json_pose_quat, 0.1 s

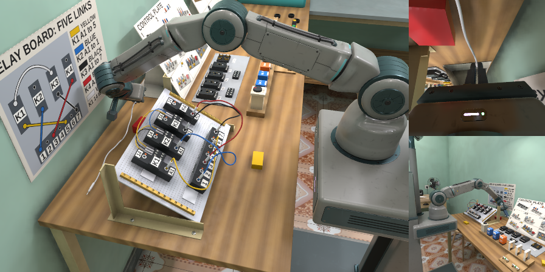R 746 -129 58, 5 -68 -73, 100 4 2, 5. Base. Camera 280 762 708, 20 -74 -64, -97 -25 -1
{"arm": {"position": [0.746, -0.129, 0.058], "rotation": [0.272, 0.647, 0.669, -0.244], "gripper": 0.005}, "base": [0.000, 0.000, 0.000]}

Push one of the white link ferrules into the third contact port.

{"arm": {"position": [0.741, -0.114, 0.111], "rotation": [0.216, 0.645, 0.711, -0.177], "gripper": 0.000}, "base": [0.000, 0.000, 0.001]}
